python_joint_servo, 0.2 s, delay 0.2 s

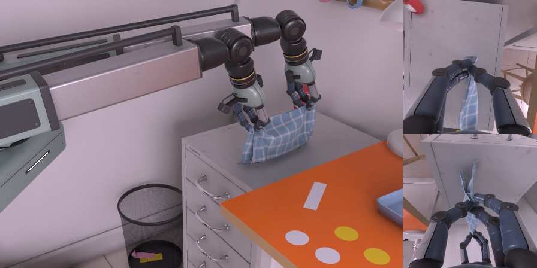R joints -41 97 275 8 -74 -100, 623 367 784, 21 35 -91, -77 63 6, 0, tips 0 -1 143, 12 14 145, -12 0 146. L joints 24 98 275 -10 -77 114, 745 518 793, 26 30 -92, 74 -68 -1, 0, tips 0 5 146, 12 -4 148, -12 -8 146. Torso joints 415. Camera 700 -689 1271, -18 88 -44, 98 20 0
right.servo_j([-0.712, 1.690, 0.275, 0.135, -1.292, -1.744])
right.gripper.move(0.000)
right.move_thumb(0.000, -0.001, 0.143)
right.move_index(0.012, 0.014, 0.145)
right.move_middle(-0.012, 0.000, 0.146)
left.servo_j([0.411, 1.706, 0.275, -0.174, -1.338, 1.995])
left.gripper.move(0.000)
left.move_thumb(0.000, 0.005, 0.146)
left.move_index(0.012, -0.004, 0.148)
left.move_middle(-0.012, -0.008, 0.146)
torso.move(0.415)

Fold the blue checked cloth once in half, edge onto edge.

right.servo_j([-0.743, 1.676, 0.274, 0.083, -1.284, -1.708])
right.move_thumb(0.000, 0.005, 0.141)
right.move_index(0.012, 0.012, 0.144)
right.move_middle(-0.012, -0.008, 0.143)
left.servo_j([0.440, 1.693, 0.273, -0.123, -1.339, 1.962])
left.move_thumb(0.000, -0.006, 0.140)
left.move_index(0.012, 0.008, 0.142)
left.move_middle(-0.012, -0.003, 0.143)
